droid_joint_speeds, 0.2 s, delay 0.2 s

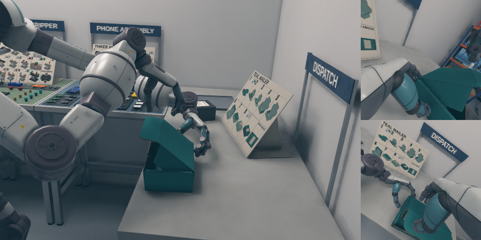R joints 72 14 -52 109 25 -108 58, 682 76 1069, -3 1 -100, 100 0 -3, 64, tips 21 16 153, 30 101 154, 6 100 154. L joints 72 40 -67 66 134 -54 -18, 773 120 904, -43 -73 -53, -86 51 0, 85, tips 21 -6 153, 29 -111 155, 6 -111 154. Torso joints 516. Base. Camera 761 -1023 1447, -1 93 -36, 100 3 4

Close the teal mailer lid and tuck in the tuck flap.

[-0.03, 0.06, -0.10, 0.04, -0.02, 0.07, 0.08, 0.46, 0.000, 0.000, 0.000, 0.000, 0.000, 0.000, 0.000, 0.000, 0.000, 0.00, 0.01, 0.00, 0.03, -0.01, 0.01, 0.01, 0.29, 0.000, 0.000, 0.000, 0.000, 0.000, 0.000, 0.000, 0.000, 0.000, -0.005, 0.000, 0.000, 0.00]
